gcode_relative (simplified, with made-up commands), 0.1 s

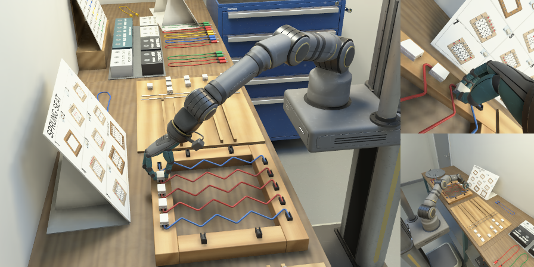R 618 324 50, 2 1 -100, 100 -8 2, 14, tips 13 25 105, 20 50 106, 6 52 105. Base. Camera 621 1302 743, -10 -86 -51, -99 12 -2

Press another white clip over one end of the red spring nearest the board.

G91 G1 X0.0 Y0.0 Z1.5 A0.0 B0.0 C0.0 S0.0
M100 (thumb) 0.1 -5.5 2.7
M100 (index) 0.6 2.9 1.3
M100 (middle) 0.9 1.9 0.5
